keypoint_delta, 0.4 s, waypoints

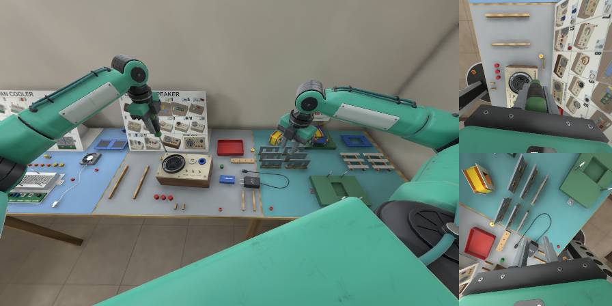R 222 427 396, 0 100 -1, 64 0 -77, 30. L -290 383 465, -4 100 0, 20 0 98, 29. Base. Head -20 49. Camera 615, 0 75 66, 100 0 0

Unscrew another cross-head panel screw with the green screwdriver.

R500500500 L500500500510500465494500543 B500500500 E500500
